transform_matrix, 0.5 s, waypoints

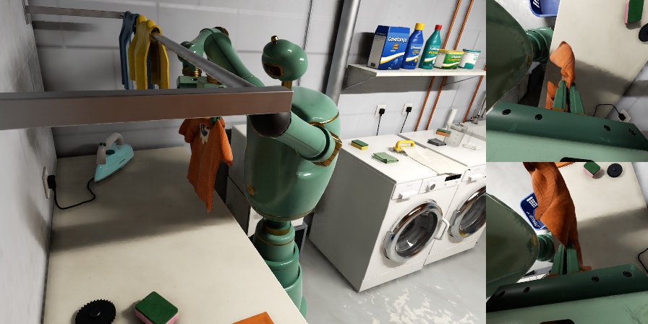R 346 -104 1278, 4 51 -86, 100 -4 2, 3. L 341 79 1306, 0 0 -100, 100 8 0, 5. Base. Camera 686 967 1638, -41 -80 -44, -91 41 9
right matrix: 0.020 0.999 0.036 0.346 0.860 -0.036 0.510 -0.104 0.511 0.021 -0.860 1.278; gripper: 0.003
left matrix: -0.080 0.997 0.000 0.341 0.997 0.080 0.002 0.079 0.002 0.000 -1.000 1.306; gripper: 0.005
base: 0.000 0.000 0.000

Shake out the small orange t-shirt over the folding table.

right matrix: 0.001 1.000 -0.004 0.338 0.905 0.001 0.426 -0.105 0.426 -0.004 -0.905 1.291
left matrix: -0.006 1.000 -0.002 0.337 1.000 0.006 0.006 0.080 0.006 -0.002 -1.000 1.302; gripper: 0.004
